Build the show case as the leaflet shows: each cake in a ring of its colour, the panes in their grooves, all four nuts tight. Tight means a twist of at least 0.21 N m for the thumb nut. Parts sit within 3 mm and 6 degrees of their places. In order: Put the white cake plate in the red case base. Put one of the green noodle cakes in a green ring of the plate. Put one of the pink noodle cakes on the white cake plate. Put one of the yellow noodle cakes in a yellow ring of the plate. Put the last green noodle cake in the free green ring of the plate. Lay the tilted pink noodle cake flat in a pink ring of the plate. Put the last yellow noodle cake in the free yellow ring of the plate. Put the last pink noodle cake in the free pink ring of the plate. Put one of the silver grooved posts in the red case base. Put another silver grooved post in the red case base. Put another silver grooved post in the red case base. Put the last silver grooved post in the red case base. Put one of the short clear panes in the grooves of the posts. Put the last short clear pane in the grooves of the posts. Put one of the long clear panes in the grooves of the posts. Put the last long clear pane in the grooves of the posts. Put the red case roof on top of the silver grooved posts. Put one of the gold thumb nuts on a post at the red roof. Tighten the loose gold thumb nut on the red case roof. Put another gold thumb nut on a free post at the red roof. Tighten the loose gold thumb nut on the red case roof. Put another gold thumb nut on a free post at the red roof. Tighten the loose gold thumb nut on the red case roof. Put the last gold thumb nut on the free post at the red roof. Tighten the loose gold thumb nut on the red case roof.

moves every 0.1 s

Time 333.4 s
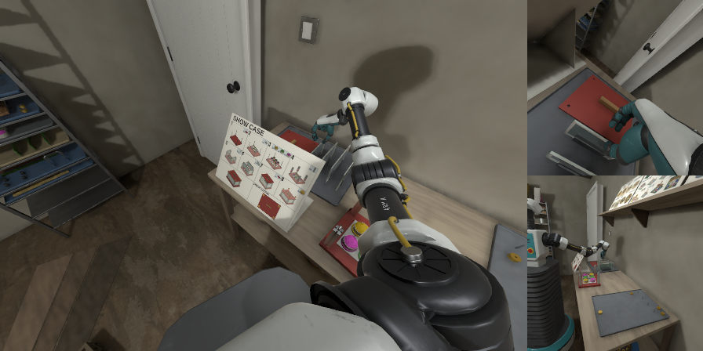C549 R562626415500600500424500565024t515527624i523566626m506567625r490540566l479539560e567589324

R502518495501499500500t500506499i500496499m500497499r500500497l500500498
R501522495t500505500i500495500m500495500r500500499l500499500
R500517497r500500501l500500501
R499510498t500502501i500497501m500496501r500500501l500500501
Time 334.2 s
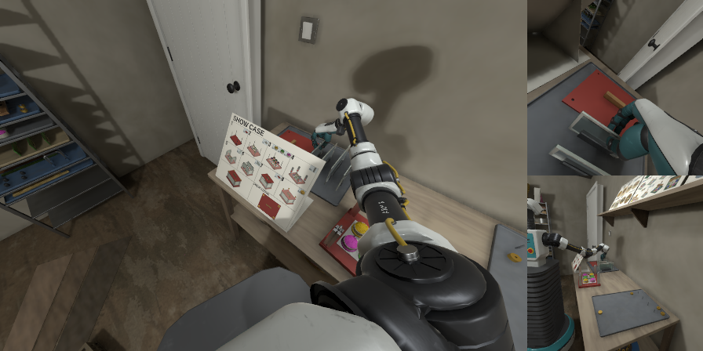C549 R563636414500600500423500564007t515537624i523558625m506559625r490540564l479539559e567592322

Rt500502501i500496501m500496501r500500502l500500501
Ri500497501
Rt500502501i500496501m500496501
Rt500504500i500495499m500495500
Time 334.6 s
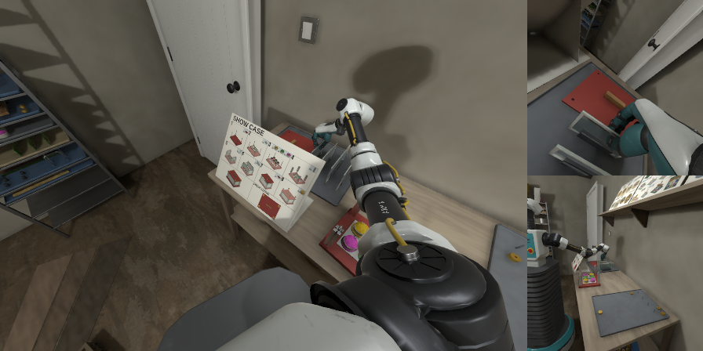C549 R563636414500600500423500564002t515538625i524555626m506555626r490540566l479539559e567592322

Rt500502499i500497499m500499499
Rt500507497i499496498m500498498r500500498l500500499
Rt500508497r500500497l501500497
Rm500497499
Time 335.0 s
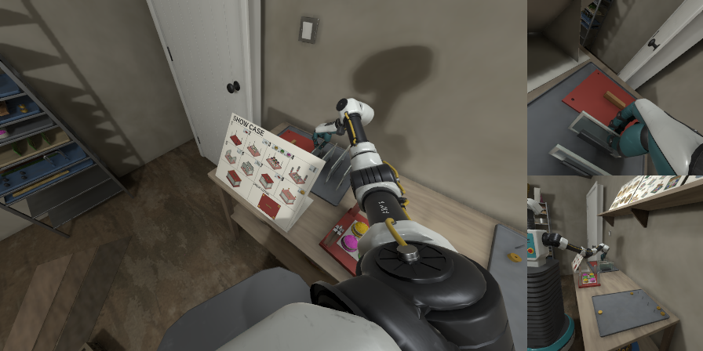C549 R563636414500600500423500564000t515539624i524553626m506554625r490540564l479539558e567592322

Rt501507498i499496499r500500497
Rr500500497l500500497
R499490497
R499477497r500500497
R498465497r500501498l500501499
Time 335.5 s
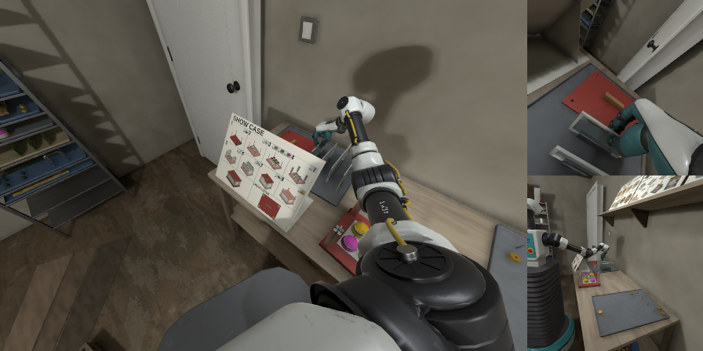C549 R563632414500600500423500564000t515539624i524553626m507554625r490540561l479539554e568591322

R495460495500498500500
R489457490500496501500
R481455483500493501500r499501499l500501499
R474454478500492500500
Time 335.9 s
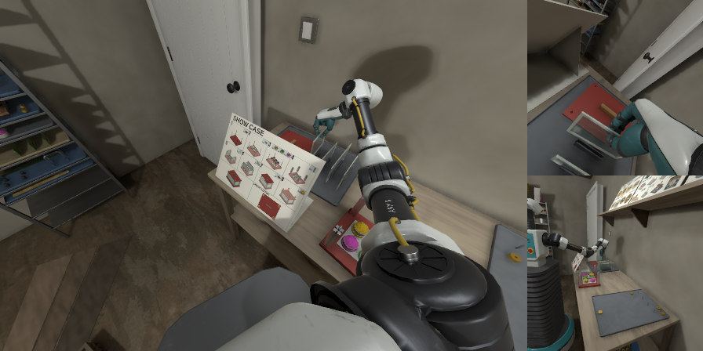C549 R558615411499600501420499560000t515539624i524553626m507554626r490541559l478540554e572589321

R471454475500492500500
R470455474500493501500
R471455475500494501500
R475460478499496500500
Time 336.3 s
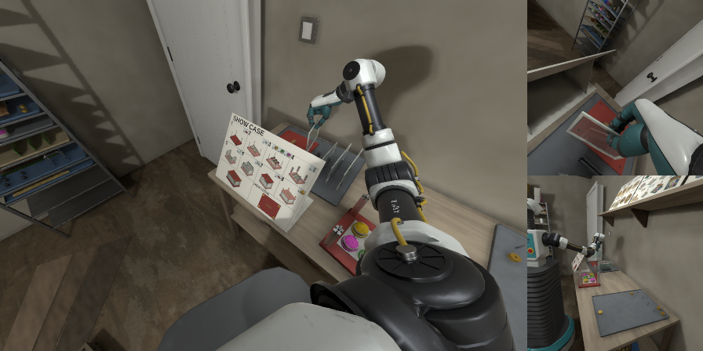C549 R547597401499600502414499552000t515539624i524553626m507554626r490541559l478541553e575587321

R480469483499497500500
R487481489
R494491495500499500500
R499496498
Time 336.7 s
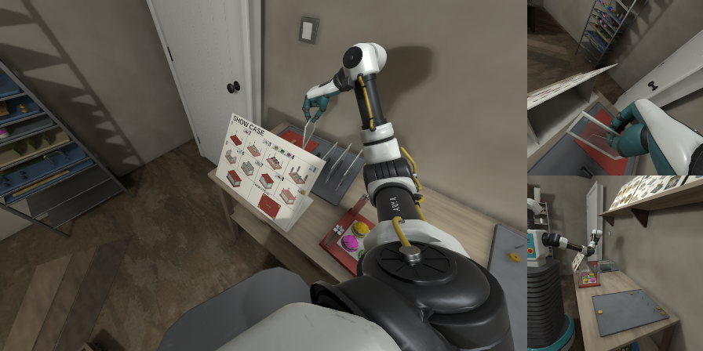C549 R541589397500600501413499549000t515539624i524553626m507554626r490541559l478541553e574586322

hold
hold
B500500499
B498503492
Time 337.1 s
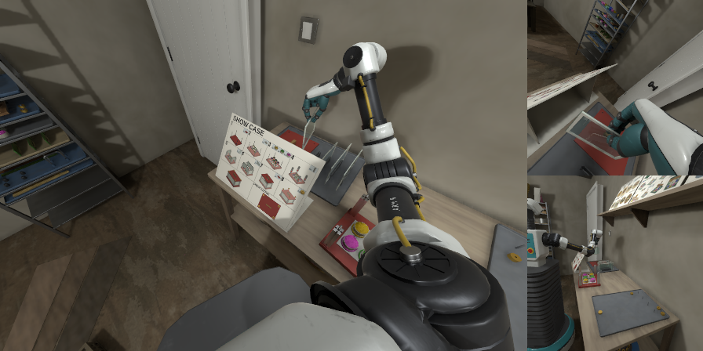C549 R541589397500600501413499549000t515539624i524553626m507554626r490541559l478541553e573586322

B494508480
B490513465
B487518451
B485523440
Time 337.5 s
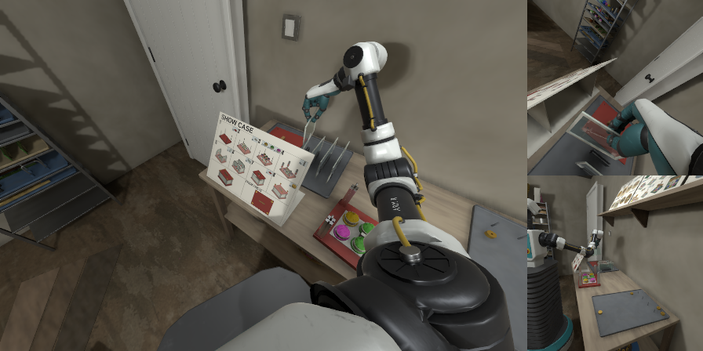C549 R541589396500600501413499549000t515539624i524553626m507554626r490541559l478541553e574586321

B483526433
B482527428
B481528425
B482527427
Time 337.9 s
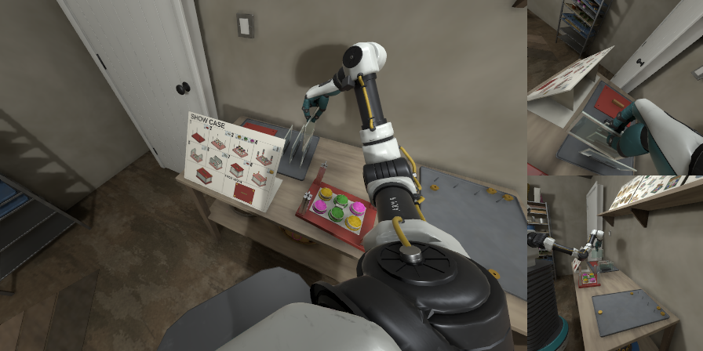C549 R541589397500600501413499549000t515539624i524553626m507554626r490541559l478541553e573586322

B483526432
B485522442
B488518452
B491513465
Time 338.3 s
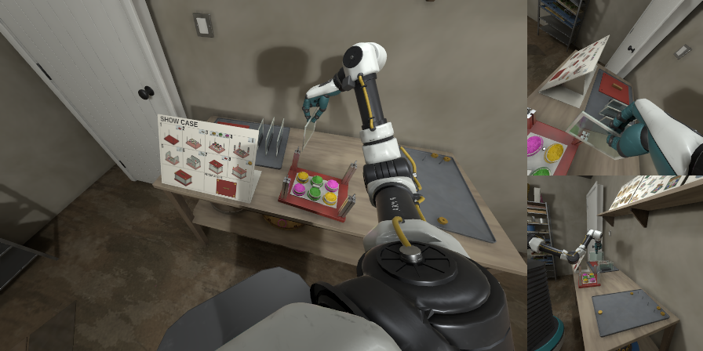C549 R541588397500600501413499549000t515539624i524553626m507554626r490541559l478541553e573586323

B495507481
hold
hold
hold
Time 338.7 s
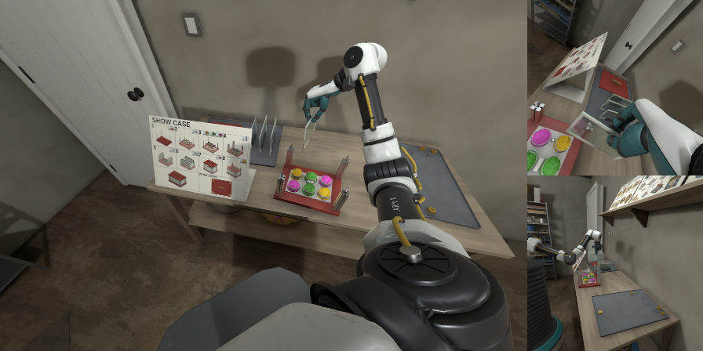C549 R542589397500600501413499549000t515539624i524553626m507554626r490541559l478541553e574586323

hold
hold
hold
hold
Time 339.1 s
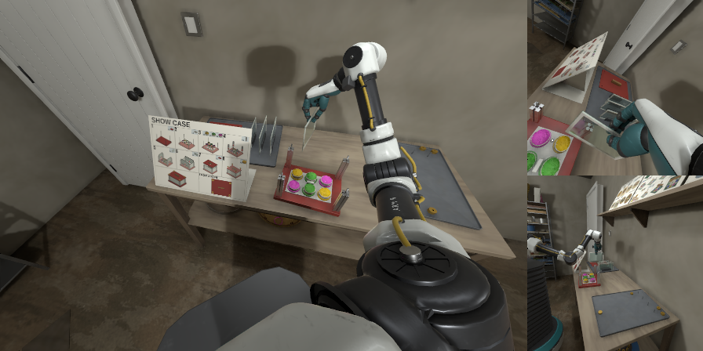C549 R541589397500600501413499549000t515539624i524553626m507554626r490541559l478541553e573586322

hold
R490501491500498500500
R480503483500495500500
R471503474500492500500
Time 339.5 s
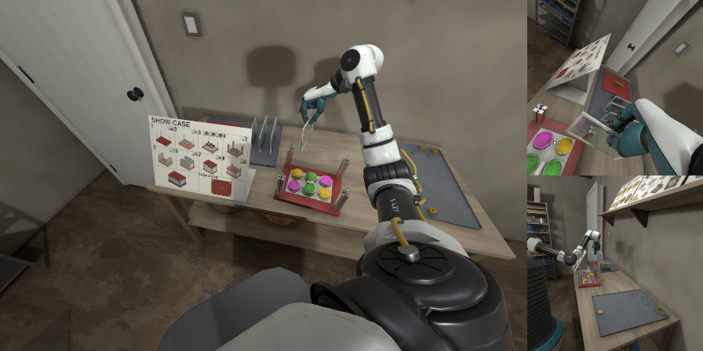C549 R537590394500600501411499546000t515539624i524553626m507554626r490541559l478541553e574587321

R466501471500491500500
R465501470500492501500
R468502474500493501500
R477506481500494501500
